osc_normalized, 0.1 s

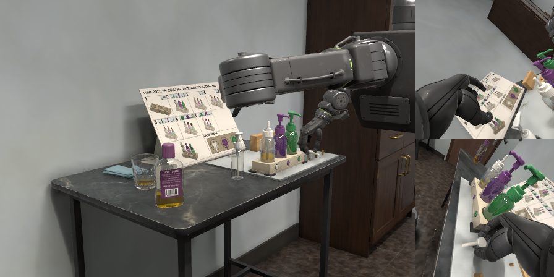R 405 -204 44, 0 0 -100, 57 82 0, 18, tips 13 23 105, 20 53 106, 5 54 106, -9 33 55, -18 33 50. L 475 140 222, 48 -43 -77, -57 52 -64, 25, tips 6 -21 104, 17 -79 105, 5 -37 53, -9 -36 47, -18 -35 42. Base. Camera -310 1153 397, 65 -73 -20, -75 -66 -1

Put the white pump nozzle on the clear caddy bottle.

[0.000, 0.000, 0.000, 0.000, 0.000, 0.000, 0.97, 0.000, 0.000, 0.000, 0.000, 0.000, 0.000, 0.000, 0.032, -0.005, 0.000, 0.000, 0.000, 0.000, 0.000, 0.000, 0.000, 0.000, 0.000, 0.000, 0.000, 0.000, 0.39, 0.000, 0.000, 0.000, 0.000, 0.000, 0.000, 0.000, 0.000, 0.000, 0.000, 0.000, 0.000, 0.000, 0.000, 0.000, 0.000, 0.000, 0.000]
